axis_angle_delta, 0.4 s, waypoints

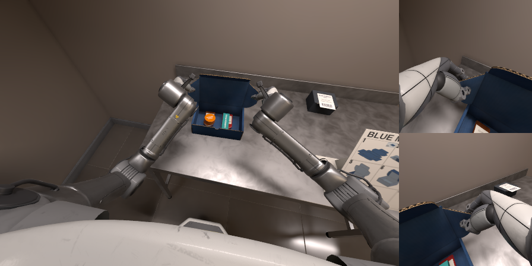R 724 -150 179, 52 48 -71, 71 -71 4, 0, tips 18 45 133, 27 57 136, 4 60 134, -11 47 60. L 727 146 180, 51 -49 -71, -72 -69 -4, 0, tips 18 -47 131, 26 -59 134, 8 -60 134, -11 -46 60. Base. Camera 127 11 676, 57 10 -81, 17 -99 0

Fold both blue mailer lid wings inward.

right position: -0.7 1.3 -0.1; rotation: 0.30 0.19 -0.93 12.7; thumb: 0.6 3.8 -2.2; index: -0.8 -2.3 -1.2; middle: 0.1 -1.7 -1.0; ring: 0.0 -0.1 0.0
left position: -0.7 -1.3 -0.1; rotation: -0.31 0.22 0.92 12.7; thumb: 0.3 -3.0 -1.7; index: -0.4 1.5 -0.7; middle: -0.3 1.8 -1.0; ring: 0.0 0.0 0.0
base: 0.0 0.1 0.0
